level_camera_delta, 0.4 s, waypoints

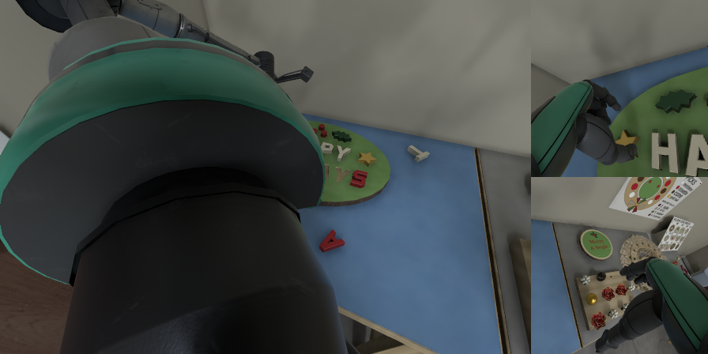R 348 119 111, 0 100 0, 94 0 33, 96, tips 15 -12 123, 21 106 124, 4 106 125, -13 107 122, -28 104 102. L -8 420 621, 2 100 0, 4 0 -100, 37, tips 15 -11 125, 15 -83 126, 6 -43 74, -10 -40 66, -21 -39 60. Base. Head 71 47. Camera 499, -6 75 66, 100 8 0

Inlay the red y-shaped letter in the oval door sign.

R500500500 L401504577500443501501t500500500i500499500m500500500r500500499l500500500 B500500500
